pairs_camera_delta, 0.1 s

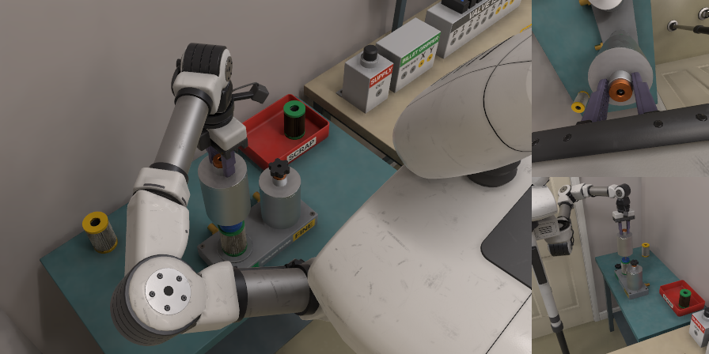R -80 -25 1007, 4 63 78, 65 57 -50, 32. Base. Camera 1091, -4 -63 -78

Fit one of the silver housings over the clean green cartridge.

position x=+1 y=+25 z=+32 rotation rx=+0.0 ry=+0.1 rz=-0.1 grip=-32
